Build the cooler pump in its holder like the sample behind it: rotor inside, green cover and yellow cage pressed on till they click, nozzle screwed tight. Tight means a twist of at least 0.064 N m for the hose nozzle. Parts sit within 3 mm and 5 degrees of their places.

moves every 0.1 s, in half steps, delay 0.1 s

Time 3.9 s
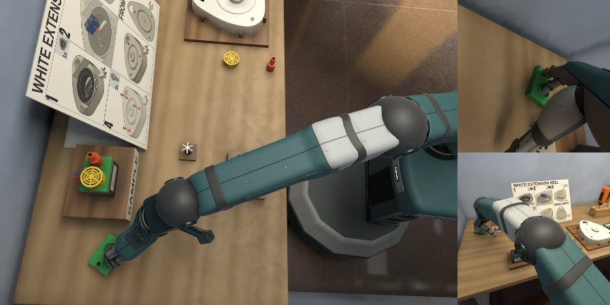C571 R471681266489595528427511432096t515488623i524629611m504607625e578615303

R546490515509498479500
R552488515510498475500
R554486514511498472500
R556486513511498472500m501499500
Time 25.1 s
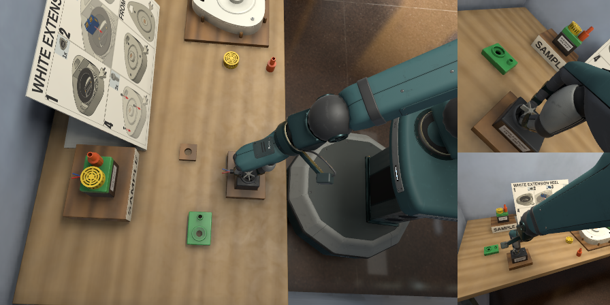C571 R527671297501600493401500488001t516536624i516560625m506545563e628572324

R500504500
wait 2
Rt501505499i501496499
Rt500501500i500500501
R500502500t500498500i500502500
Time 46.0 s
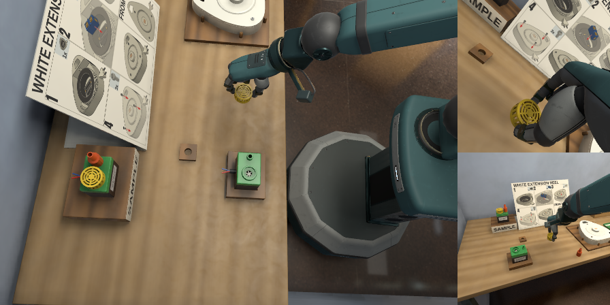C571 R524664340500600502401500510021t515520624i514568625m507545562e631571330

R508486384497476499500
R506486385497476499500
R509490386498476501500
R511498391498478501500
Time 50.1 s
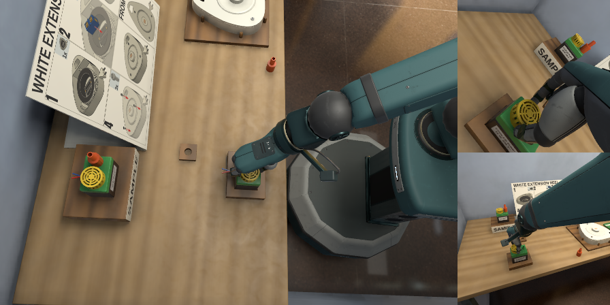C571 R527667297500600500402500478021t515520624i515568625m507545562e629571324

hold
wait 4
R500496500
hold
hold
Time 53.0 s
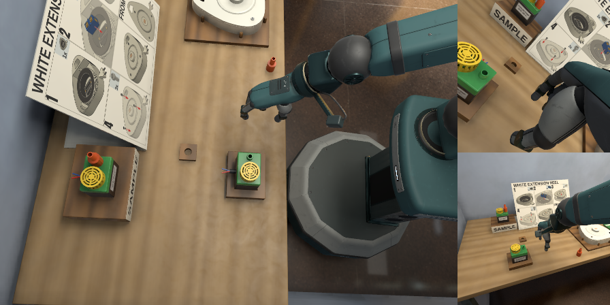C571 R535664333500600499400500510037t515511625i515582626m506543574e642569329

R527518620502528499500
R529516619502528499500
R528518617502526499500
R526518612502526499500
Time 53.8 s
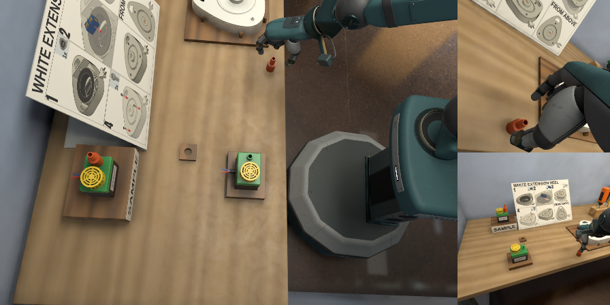C571 R544670373500600499410500543037t515511625i515582626m506543574e639570333

hold
hold
hold
hold
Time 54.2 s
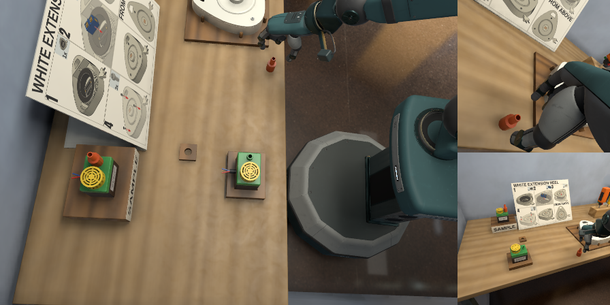C571 R545670375501600500410500544037t515511625i515582626m506543574e639570333

R500518500t500505500i500495500
R500536500t500511500i500489500
R498542501t500511500i500488500
R498536501t500509500i500494500
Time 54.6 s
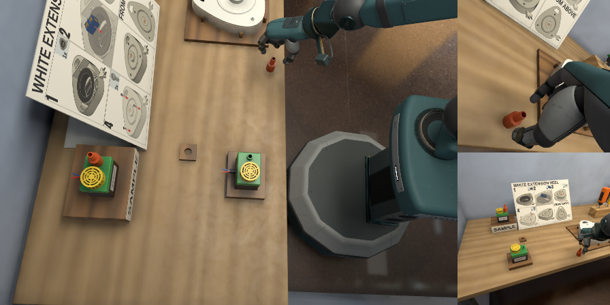C571 R545677375501600500410501544023t515520625i515572626m506543574e635570335

R500520500t500503500i500497500
Rt500499500i500497500
R500500500t500504499i500493499m500500499
Rt500502500i500500499m500500501
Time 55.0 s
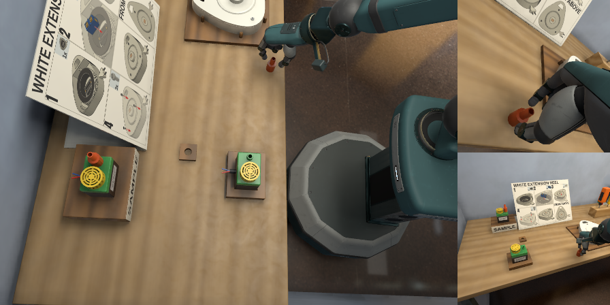C571 R545679375501600500410500544017t515523624i515567626m506543574e633571336

Ri500502500m500500501
hold
Rt500505500i500497500
Rt500506500i500495500
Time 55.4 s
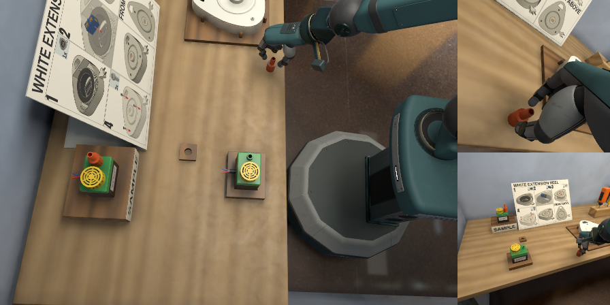C571 R545679375501600500410500544015t515526625i516568625m507543575e633571336

R502502499t500506500i500495500
Rt500505500i500496500
R500500500t500505500i500495500
Rt500505500i500495500
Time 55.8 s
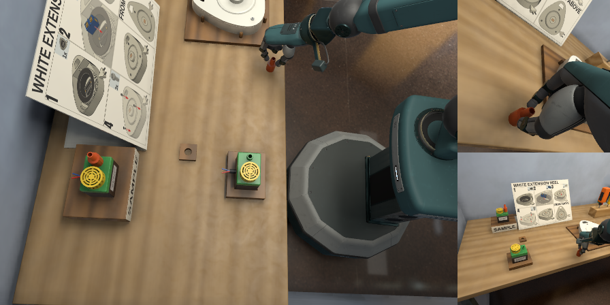C571 R545680375500600500410500544006t515532625i516563625m507543575e633571336

Rt500505500i500495500
Rt500505500i501495500
Rt500503499i500497499m500500499
Rt500507497i501493497m500500498
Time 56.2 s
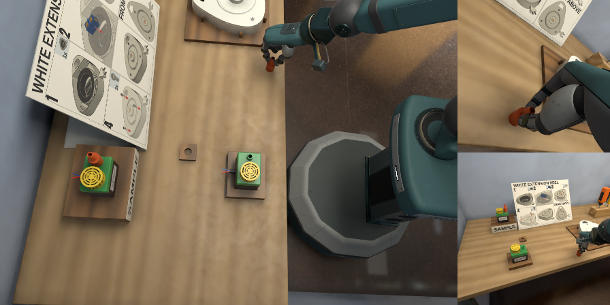C571 R545679375500600500410500544001t515535625i516559626m507543574e633571336

Rt501511496i502490496m500500497
Rm500500497
Rm500500497
Ri501490497m500500497
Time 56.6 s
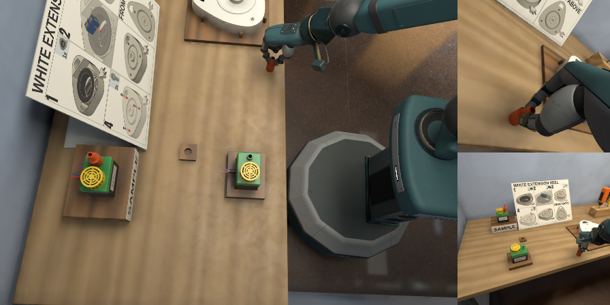C571 R545679375500600500410500544000t515536624i516558625m507543571e633571336

R500498500m500500497
R502494499m500500497
R502488499
R500480500m500500497
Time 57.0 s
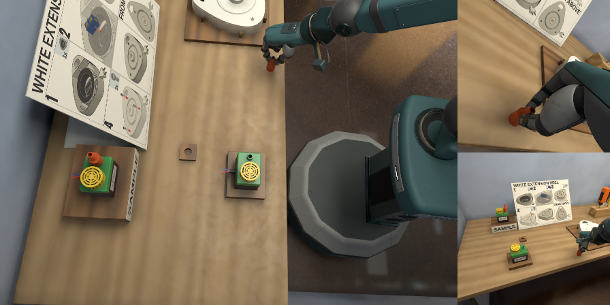C571 R545678375500600500410500544000t515536624i516558625m507544567e634570335

R498474501
R500468500m500500497
R500472500
hold
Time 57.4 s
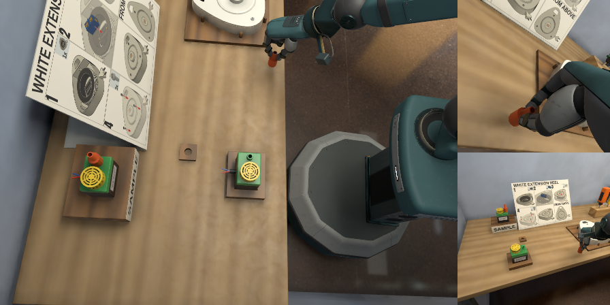C571 R545672375500600500410500544000t515536624i516558625m507544564e637570334

R498498501m500501499
hold
hold
R494492472501494502500
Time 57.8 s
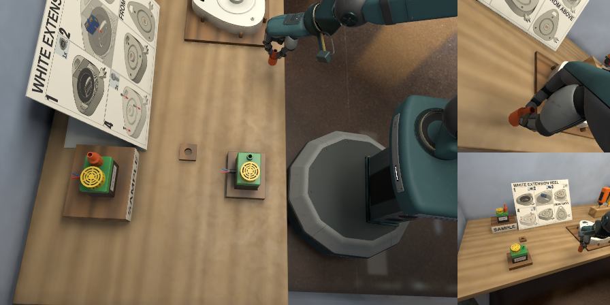C571 R545672375500600500410500544000t515536624i516558625m507545563e638570334

R489484442501486502500
R484474416500480500500
R480466401497476499500
R476464394498474501500
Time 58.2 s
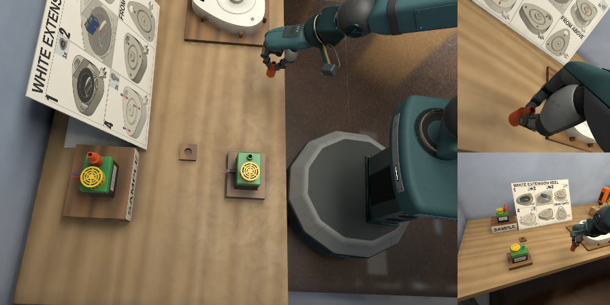C571 R542667362500600500405500533000t515536624i516558625m507545563e641569331

R472466391498474501500
R470468390497474499500
R472468389497474499500
R475470388498474501500
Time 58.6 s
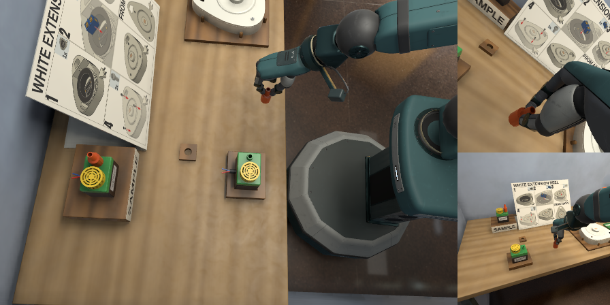C571 R536660339500600500401500513000t515536624i516558625m507545563e644569329

R478474389498474501500
R475480388500472500500
R472488391500474500500
R479502414498482501500
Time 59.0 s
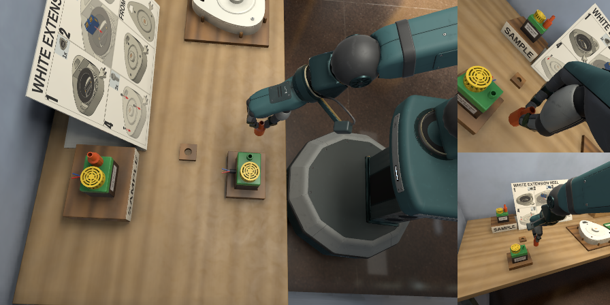C571 R531655317500600501400500493000t515536624i516558625m507545563e642569328

R487514443498488501500
R492512467
R496506482500498500500t502511497
R499502492500498500500
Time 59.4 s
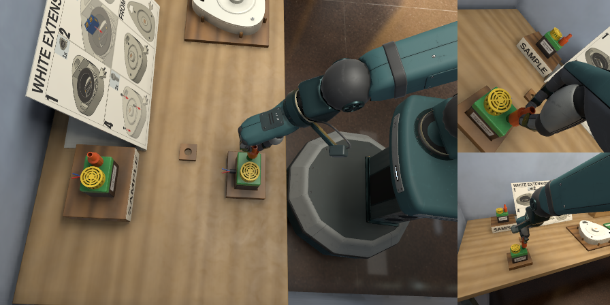C571 R528657306500600500401500485000t515536624i516558625m507545563e637570326

hold
hold
hold
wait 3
R496500501
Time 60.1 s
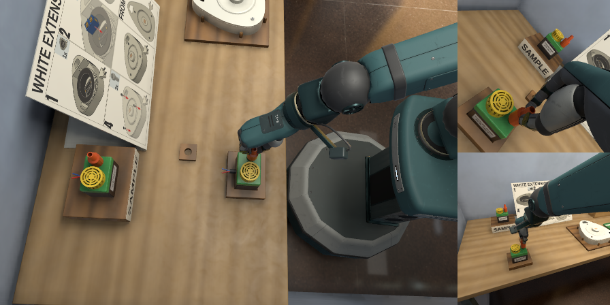C571 R528657306500600500401500485000t515536625i516558625m507545563e637570326

R496502501
R497506503
R499506503
R498506501
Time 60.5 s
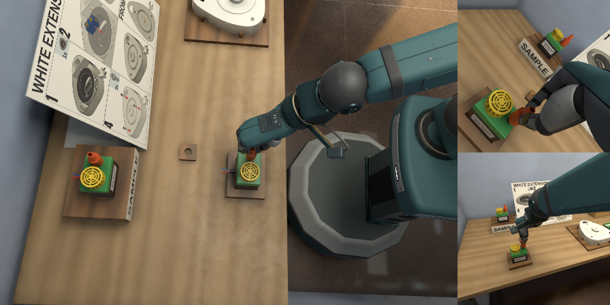C571 R528658306500600500401500485000t515536625i516558625m507545563e636570326

R498508501
R498508501
R500504500
R500504500
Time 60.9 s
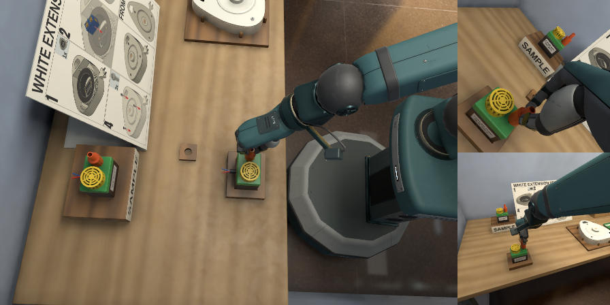C571 R527659306500600500401500485000t515536625i516558625m507545563e635570326

R500504500
hold
hold
R499500498
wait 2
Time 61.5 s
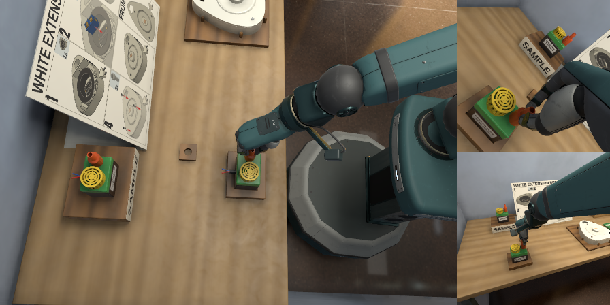C571 R527660306500600500401500485001t515536625i516558625m507545563e635570326

hold
Rt501505498i501495498
Rt500501500i500499500
Rt500498500i500502500
R500496500t500496500i499504500
R499484498505494496500t500490500i499511500m500500502
R499474496512484491500t500489499m500499505
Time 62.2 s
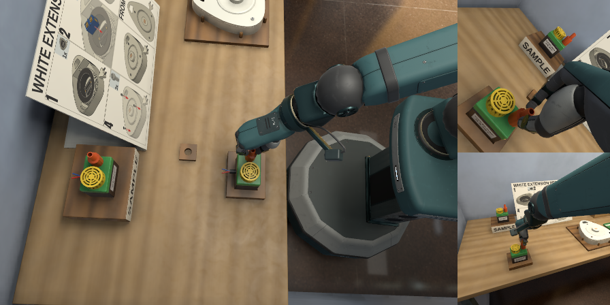C571 R527658306501600502401501483008t515530625i515563625m507545564e635570326

R497476492527462480500t500493499i500506500m500499504
R497482491538440469500t500498500m499499507
R494488489541424461500
R497488491540414458500m500500505
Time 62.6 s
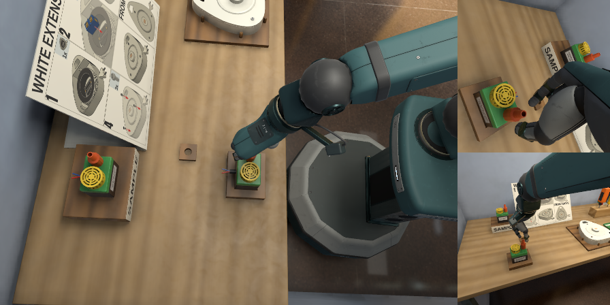C571 R527654305515594530419529449017t515524625i515570625m506543571e625573323

R499488492531414457500
R502490493523420459500
R501492497513438467500
R502496499507460478500
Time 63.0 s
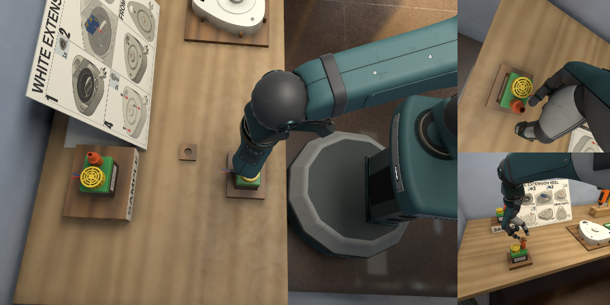C571 R527651305514582556471558424017t515524625i515570625m507543574e610579319

R502498499504480488500
R499500498502492495500
hold
R500500500500500500500
